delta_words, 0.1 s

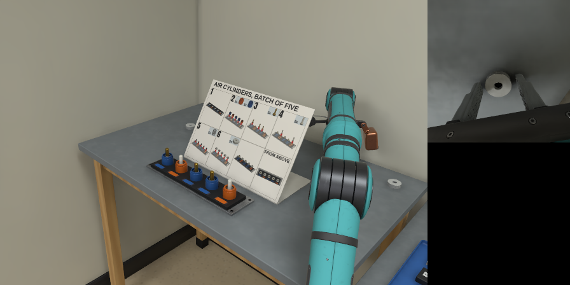R 423 645 1205, 0 100 0, 22 0 98, 56. Base. Camera 664, 1 43 90, 100 -1 0

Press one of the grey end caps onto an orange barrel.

R right 1 down 3 near 1 B500500500
